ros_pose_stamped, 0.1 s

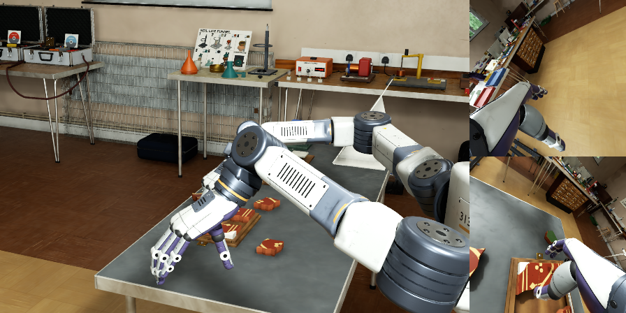R 436 -625 73, 2 -4 -100, 91 42 0, 72, tips 15 3 124, 24 91 125, 7 90 125, -10 40 66, -21 39 60. L 619 -88 218, 0 0 -100, -100 0 0, 96, tips 15 12 123, 21 -106 124, 4 -106 125, -13 -107 122, -28 -104 102. Base. Camera 796 766 688, -26 -92 -30, -96 27 2
right_pose: {position: {x: 0.4364, y: -0.6252, z: 0.0726}, orientation: {x: 0.540, y: 0.841, z: -0.014, w: 0.018}}
right_gripper: {position: 0.0720}
right_thumb: {thumb_x: 0.0146, thumb_y: 0.0034, thumb_z: 0.1244}
right_index: {index_x: 0.0241, index_y: 0.0905, index_z: 0.1254}
right_middle: {middle_x: 0.0068, middle_y: 0.0902, middle_z: 0.1253}
right_ring: {ring_x: -0.0099, ring_y: 0.0400, ring_z: 0.0659}
right_little: {little_x: -0.0209, little_y: 0.0392, little_z: 0.0595}
left_pose: {position: {x: 0.6189, y: -0.0885, z: 0.2180}, orientation: {x: 0.707, y: -0.707, z: 0.000, w: 0.000}}
left_gripper: {position: 0.0960}
left_thumb: {thumb_x: 0.0150, thumb_y: 0.0120, thumb_z: 0.1231}
left_index: {index_x: 0.0211, index_y: -0.1057, index_z: 0.1242}
left_middle: {middle_x: 0.0040, middle_y: -0.1062, middle_z: 0.1253}
left_ring: {ring_x: -0.0126, ring_y: -0.1069, ring_z: 0.1215}
left_little: {little_x: -0.0282, little_y: -0.1044, little_z: 0.1022}
base: {forward: 0.0000, left: 0.0000, turn_left: 0.000}

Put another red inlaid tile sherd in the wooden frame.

right_pose: {position: {x: 0.4289, y: -0.6194, z: 0.0726}, orientation: {x: 0.608, y: 0.794, z: -0.015, w: 0.017}}
right_gripper: {position: 0.0714}
right_thumb: {thumb_x: 0.0147, thumb_y: 0.0028, thumb_z: 0.1245}
right_index: {index_x: 0.0240, index_y: 0.0912, index_z: 0.1253}
right_middle: {middle_x: 0.0067, middle_y: 0.0896, middle_z: 0.1253}
right_ring: {ring_x: -0.0099, ring_y: 0.0399, ring_z: 0.0659}
right_little: {little_x: -0.0206, little_y: 0.0393, little_z: 0.0596}
left_pose: {position: {x: 0.6190, y: -0.0884, z: 0.2179}, orientation: {x: 0.707, y: -0.707, z: 0.000, w: 0.000}}
